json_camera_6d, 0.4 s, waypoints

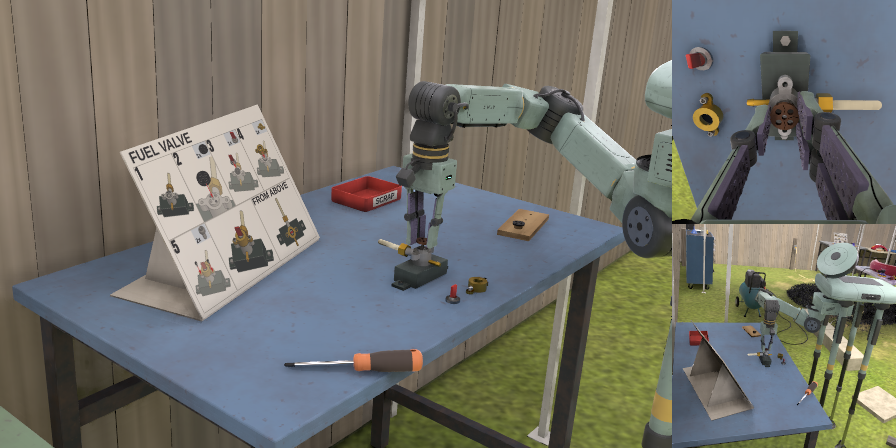R 162 20 1513, -3 94 35, -75 -25 61, 23. Base. Camera 631, 3 -94 -35
{"arm": {"position": [0.162, 0.020, 1.513], "rotation": [-0.658, 0.242, -0.713, -0.752, -0.254, 0.608], "gripper": 0.023}, "base": [0.000, 0.000, 0.000]}

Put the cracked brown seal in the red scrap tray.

{"arm": {"position": [0.162, 0.012, 1.510], "rotation": [-0.658, 0.242, -0.713, -0.752, -0.255, 0.608], "gripper": 0.000}, "base": [0.000, 0.000, 0.000]}
